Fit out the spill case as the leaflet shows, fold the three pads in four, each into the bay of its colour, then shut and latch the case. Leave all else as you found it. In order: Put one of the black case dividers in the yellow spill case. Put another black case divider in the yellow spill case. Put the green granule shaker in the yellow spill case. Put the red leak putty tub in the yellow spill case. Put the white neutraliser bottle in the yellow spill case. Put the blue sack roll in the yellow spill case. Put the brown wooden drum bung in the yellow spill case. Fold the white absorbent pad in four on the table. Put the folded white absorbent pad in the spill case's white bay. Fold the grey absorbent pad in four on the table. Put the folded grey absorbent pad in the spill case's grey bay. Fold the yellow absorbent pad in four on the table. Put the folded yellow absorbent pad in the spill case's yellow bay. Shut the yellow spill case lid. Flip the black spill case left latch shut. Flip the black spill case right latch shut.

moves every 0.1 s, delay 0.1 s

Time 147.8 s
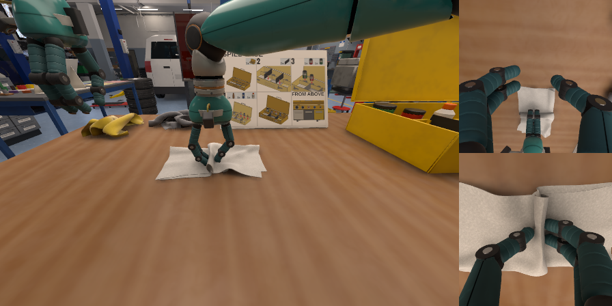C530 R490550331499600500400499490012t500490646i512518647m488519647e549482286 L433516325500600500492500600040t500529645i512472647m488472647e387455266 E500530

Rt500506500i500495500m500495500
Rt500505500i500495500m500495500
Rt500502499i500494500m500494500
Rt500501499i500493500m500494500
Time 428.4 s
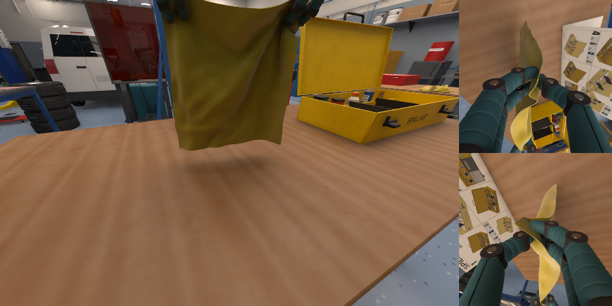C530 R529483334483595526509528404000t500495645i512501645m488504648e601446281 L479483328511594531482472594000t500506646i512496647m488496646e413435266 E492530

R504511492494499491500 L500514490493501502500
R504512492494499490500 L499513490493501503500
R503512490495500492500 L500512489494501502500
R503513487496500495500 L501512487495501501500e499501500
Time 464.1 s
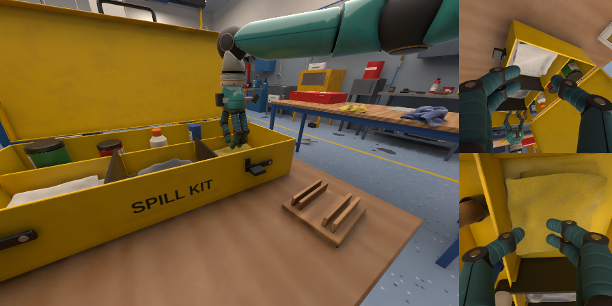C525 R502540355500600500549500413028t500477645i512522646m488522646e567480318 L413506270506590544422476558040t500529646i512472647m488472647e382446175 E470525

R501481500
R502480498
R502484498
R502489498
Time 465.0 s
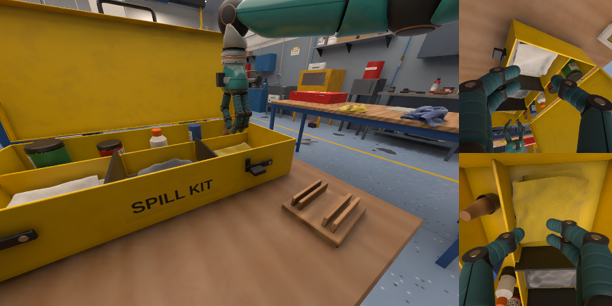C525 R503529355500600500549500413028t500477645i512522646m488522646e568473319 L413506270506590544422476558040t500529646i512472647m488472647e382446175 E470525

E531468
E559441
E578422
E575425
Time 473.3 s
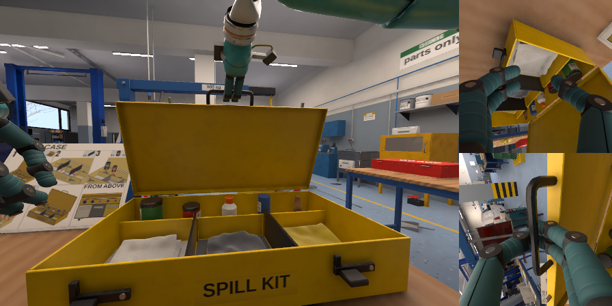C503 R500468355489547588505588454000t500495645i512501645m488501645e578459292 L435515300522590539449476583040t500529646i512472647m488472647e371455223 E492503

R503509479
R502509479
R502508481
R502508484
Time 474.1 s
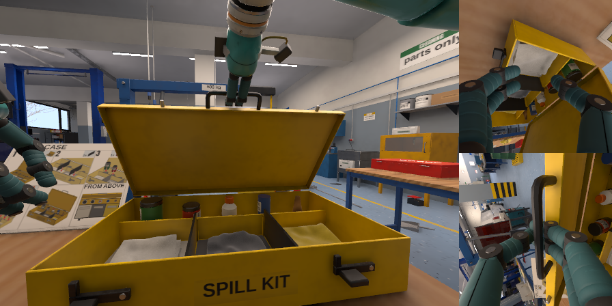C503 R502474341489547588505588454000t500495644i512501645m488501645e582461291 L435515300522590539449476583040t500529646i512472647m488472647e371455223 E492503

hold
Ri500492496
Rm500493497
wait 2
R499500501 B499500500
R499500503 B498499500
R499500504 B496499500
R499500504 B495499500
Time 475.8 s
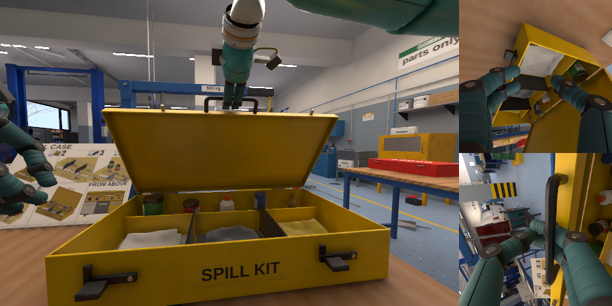C503 R500474349489547588506588454000t500495644i512501645m488502645e580461292 L435515300522590539449476583040t500529646i512472647m488472647e371455223 E492503

R496500513 B486498500
R496499514 B486498500
R496499514 B485498500
R496500515 B485498500
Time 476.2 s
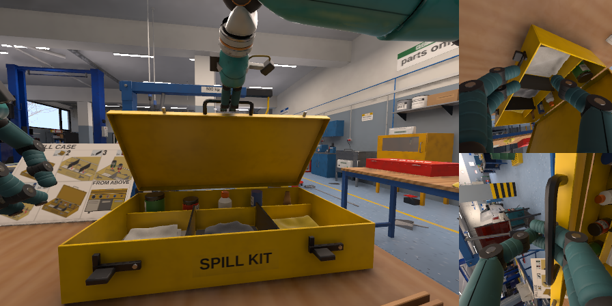C503 R498474355489547588505588453000t500495644i512501645m488502645e577462292 L435515300522590539449476583040t500529646i512472647m488472647e371455223 E492503

R496500515 B484498499
R495500515 B484498499
R495499515 B484498500
R496499516 B484498500
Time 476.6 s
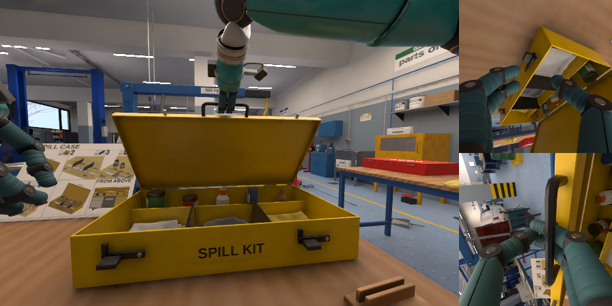C503 R496474361489547588506588453000t500495644i512501645m488502645e574463293 L435515300522590539449476583040t500529646i512472647m488472647e371455223 E492503

R496500516 B483497500
R496500516 B483497500
R496500516 B484498500
R495500516 B484498500
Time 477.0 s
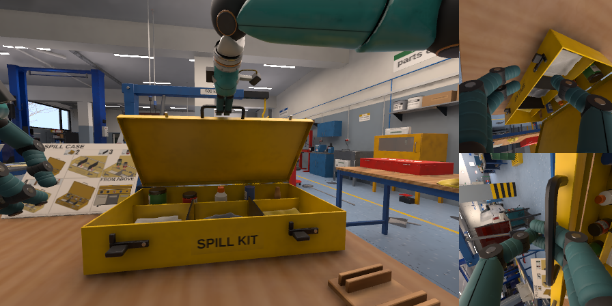C503 R495474368489547588505588453000t500495644i512501645m488502645e570463293 L435515300522590539449476583040t500529646i512472647m488472647e371455222 E492503

R495500515 B484498500
R496499514 B485498500
R496499514 B485498500
R496500514 B485498500
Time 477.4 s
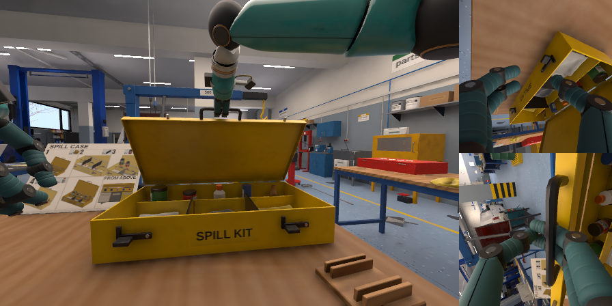C503 R492474375489547588505588453000t500495644i512501645m488502645e565463294 L435515300522590539449476583040t500529646i512472647m488472647e371455223 E492503

R496499513 B486498500
R496499512 B487498500
R497500512 B488498500
R497500511 B489498500
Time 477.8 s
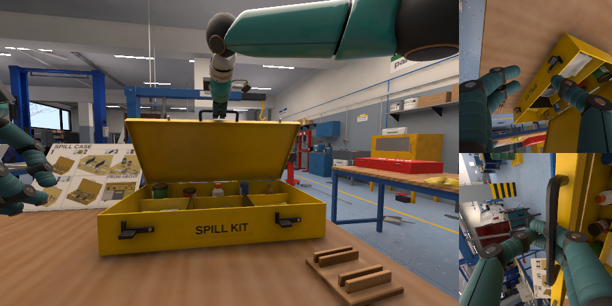C503 R491474382489547588505588453000t500495644i512501645m488502645e561464294 L435515300522590539449476583040t500529646i512472647m488472647e371455223 E492503

R497500510 B490499500
R497500509 B490499499
R497500508 B491499499
R498499507 B493499500
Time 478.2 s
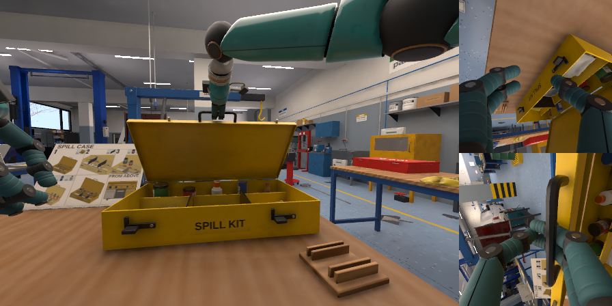C503 R489474386489547588505588453000t500495644i512501645m488502645e556464294 L435515300522590539449476583040t500529646i512472647m488472647e371455223 E492503

R499499506 B494499500
R499500505 B495499500
R500499503 B496499500
R500499502 B497500500
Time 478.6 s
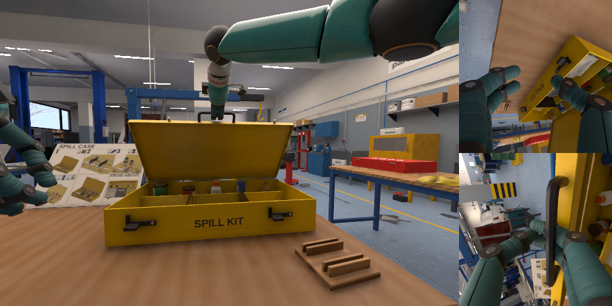C503 R488474389489547588506588453000t500495644i512501645m488502645e554464294 L435515300522590539449476583040t500529646i512472647m488472647e371455223 E492503

R500500502
hold
hold
hold
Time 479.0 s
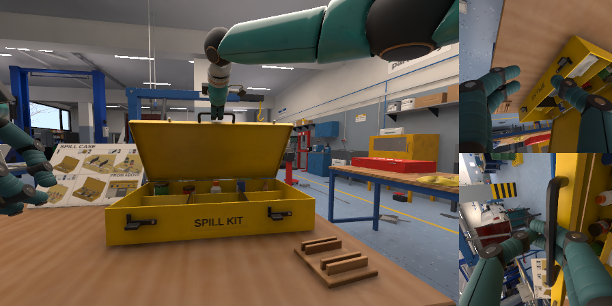C503 R488474390489547588505588454000t500495644i512501645m488502645e553464294 L435515300522590539449476583040t500529646i512472647m488472647e371455223 E492503

hold
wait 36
R500500499 Lt500499500i500501500m500501500
R500502493 L501501501502501501500t500497500i500502500m500502500
R500505487 L501503502503501502500t500493498i500505499m500505499
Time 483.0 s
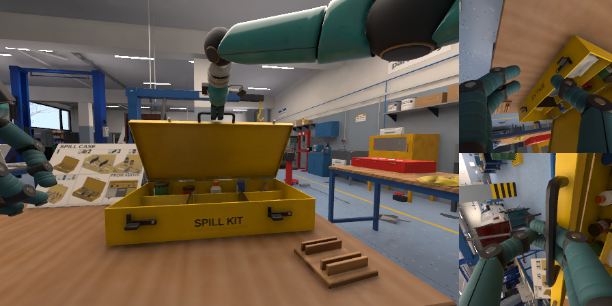C503 R488474389489547588505588454000t500495644i512501645m488502645e553464294 L435515300522590539449476583040t500529646i512472647m488472647e371455223 E492503

R501508481500499500500 L501506504505502503500t500497499i500502499m500502499
R502510478 L501507506506503504500t500501500i500501500m500501500
R503514477 L502508506506502504500t500502501i500499501
R502516477 L502508506507502503500
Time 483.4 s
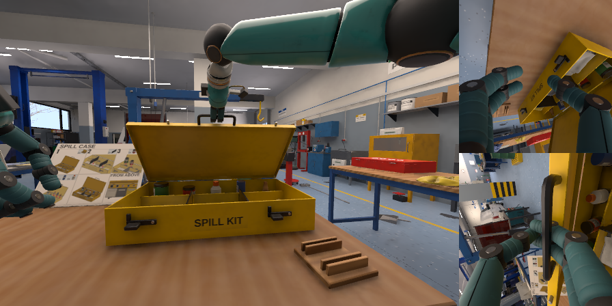C503 R489478382488547588506588454000t500495644i512501645m488502645e560466295 L436517302519588544453468583033t500525645i512475646m488475646e371456224 E492503

R503517478 L501509506507503504500
R504517479 L500509506507503504500
R503519479 L501508505507503504500
R503520480 L501508505507503504500
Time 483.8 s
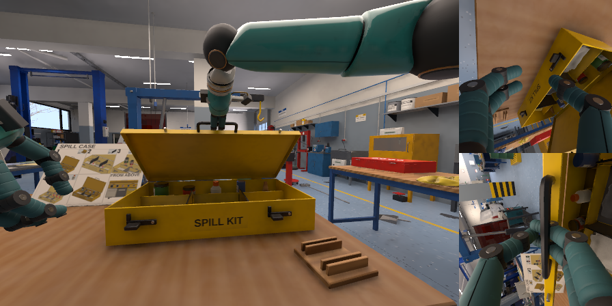C503 R490485374488546588506589454000t500495644i512501645m488502645e566470295 L436521305516584551458459581035t500526645i512474647m488475646e371458226 E492503

R503520480 L501508505506502504500
R503519482 L501509505506502504500
R503519483 L501508506507503504500
R503520484 L501508506507503503500
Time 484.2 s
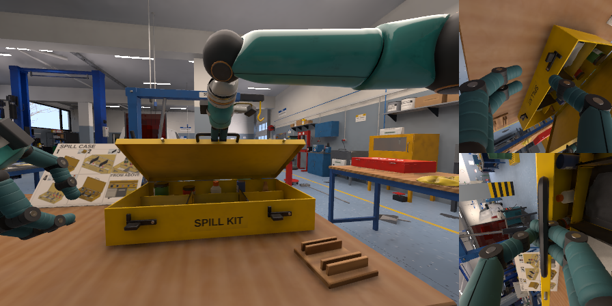C503 R491494365488547588506589454000t500495644i512501645m488502645e571474295 L437524307513580559464449578035t500526645i512474647m488475646e371461228 E492503

R502521485 L502508506507503503500
R501522486 L502508506507502504500
R501524486 L501508506507502504500
R501525486 L501508507506503504500
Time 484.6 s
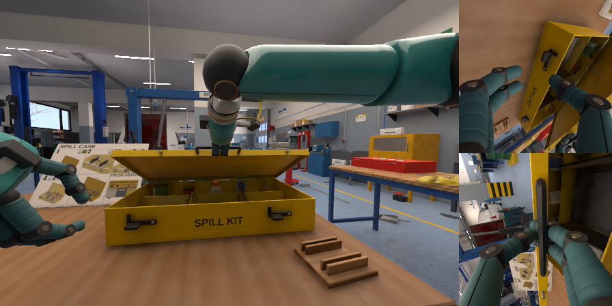C503 R492504357488547588506589454000t500495644i512501645m488502645e573479295 L437528311512573567471437573035t500526645i512474647m488475646e371465230 E492503

R501525487 L501508507506503504500
R501526489 L501508506507502504500
R500527490 L501508505507502504500
R500527491 L501508505507503504500
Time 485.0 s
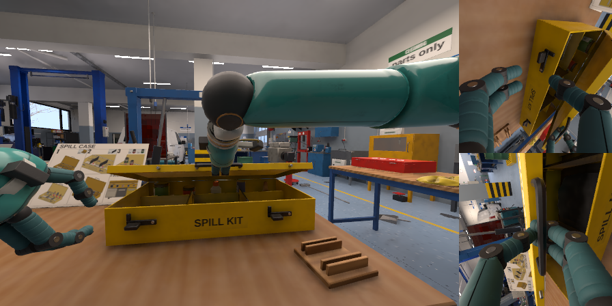C503 R493514353488547588506588454000t500495644i512501645m488502645e574486294 L437531314510568573477430568035t500526645i512474647m488475646e371469232 E492503

R501525493 L499509506507503504500
R502522495 L500509506507503503500
R502519496 L501508506507503503500
R501515496 L500508506506502504500
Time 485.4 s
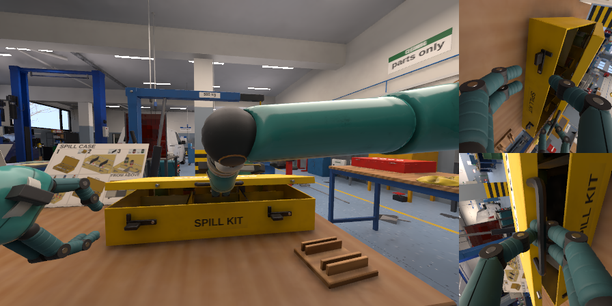C503 R493526349488547588506588454000t500495644i512501645m488502645e575492294 L438535317510560579485422561035t500526645i512474647m488475646e371474234 E492503

R501514497 L500508506506502504500
R500513497 L501508506507503504500e502510505
R500510497 L501508506507503504500
R501509498 L501508507507502504500
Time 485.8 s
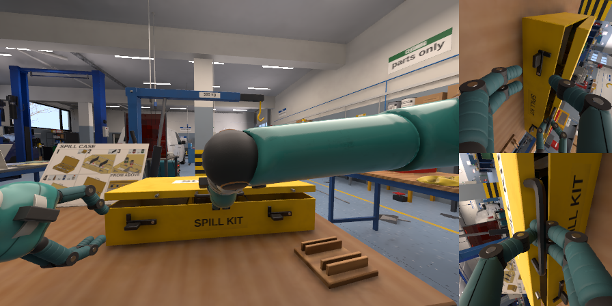C503 R493533348488547588506588454000t500495644i512501645m488502645e575496293 L438539320510552585492415552035t500526645i512474647m488475646e372479235 E492503

R501507498 L501508506507502504500
R500507498 L501508505506503504500
R501506498 L501507506506503503500
R501504498 L501506506506502503500
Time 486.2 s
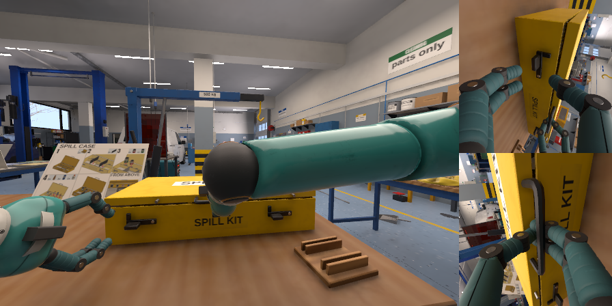C503 R494537348488547588506588454000t500495644i512501645m488502645e574498293 L438542322510544589499411545035t500526645i512474647m488475646e373485237 E492503

R501503499 L501505504504501502500
R501502499 L501503502503501502500
R500502499 L500501501
R500501500t500510495i500493497
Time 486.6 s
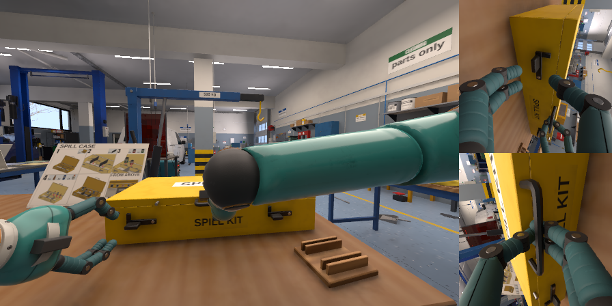C503 R494539347488547588506588454000t500495644i512501645m488502645e575499292 L439544325511538592504407537035t500526645i512474647m488475646e374489238 E492503

hold
hold
Rm500494497 L500500500
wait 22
R500500499t500509495i500494497
R500499498t500501498i500502499m500502499
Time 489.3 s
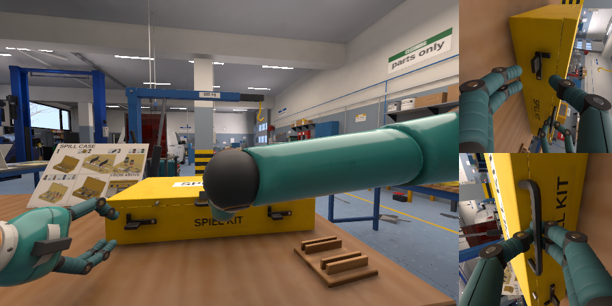C503 R494539347488547588506588454000t500495644i512501646m488502645e575499292 L439544325511537592504407537035t500526645i512474647m488475646e374489238 E492503

R500499498t500487501i500515501m500515501
R500498497t500479501i500520501m500517501
R500498496i500521502m500520502
R500497495i500513501
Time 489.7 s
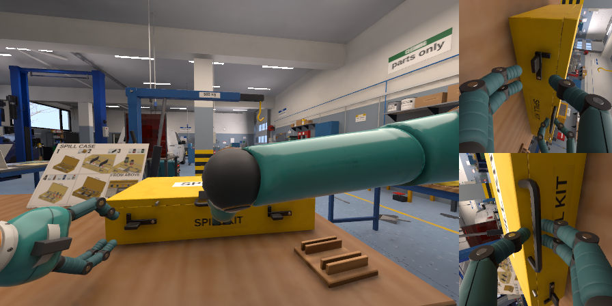C503 R494538346488547588506588454018t500481645i512516646m488515646e575499292 L439544325511537592504407537035t500526645i512474647m488475646e374489238 E492503

R501496491i500507500
R502496487t500498500
R503497482
R503498478
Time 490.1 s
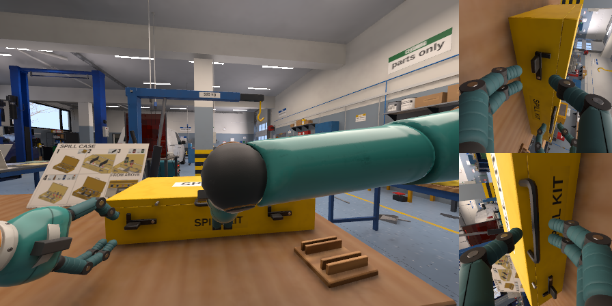C503 R494537341488547588506588454034t500474645i512525647m488525647e575499292 L439544325511537592504407537035t500526645i512474647m488475646e374489238 E492503

R502498481
R501499487
R501499493
hold
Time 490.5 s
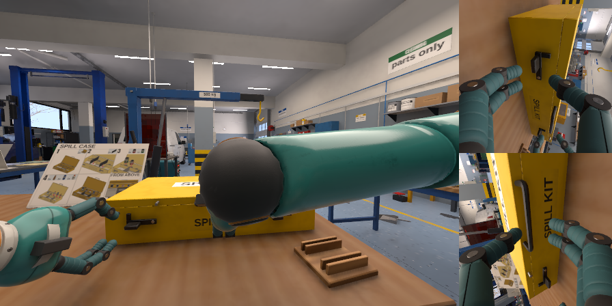C503 R495536334488547588506588454035t500473645i512526647m488525647e576500292 L439544325511537592504407537035t500526645i512474647m488475646e374489238 E492503

R500500500
hold
R501501500
R508502499500502500500
R517504498501503500500
R527506499502505500500e517499495
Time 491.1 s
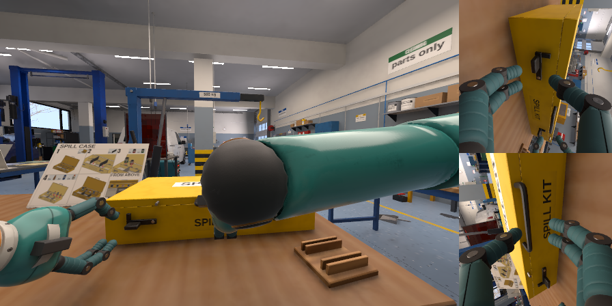C503 R496536334489547588506588454035t500473645i512526647m488525647e577500292 L439544325511537592504407537035t500526645i512474647m488475646e374489238 E492503

R534508500502506500500
R535509500502507500500
R534510502503508500500
R531508504503507500500
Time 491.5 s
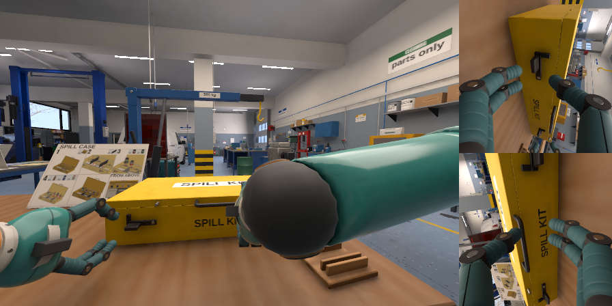C503 R511540333497544590501590456035t500473645i512526647m488525647e586501289 L439545325511537592504407537035t500526645i512474647m488475646e374489238 E492503

R529507505503507499500
R527507506503507499500
R525507506503506500500
R520505504502505500500
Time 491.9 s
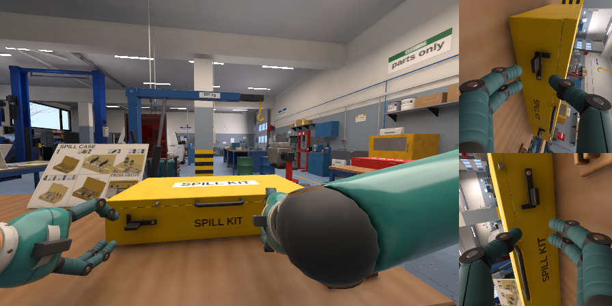C503 R524543335507540591497592460035t500473645i512526647m488525647e593503286 L439545325511537592504407537035t500526645i512474647m488475646e374489238 E492503

R513503503502504500500
R506502502
hold
hold
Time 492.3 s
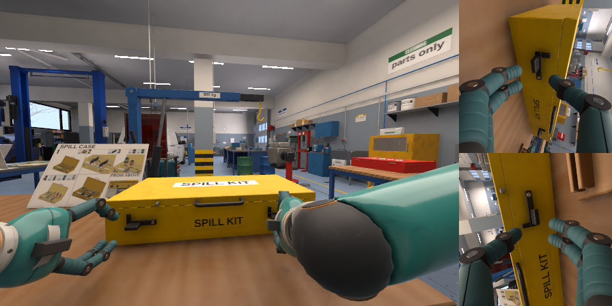C503 R530545337512537592495593463035t500473645i512526647m488525647e596504284 L439545325511537592504407537035t500526645i512474647m488475646e374489238 E492503

R500502504502501500500 L500503504502500499500
R501504507504501499500 L501505508505500499500
R501508510507502499500 L502507510507500499500
R500509513509503499500 L502507512509499499500
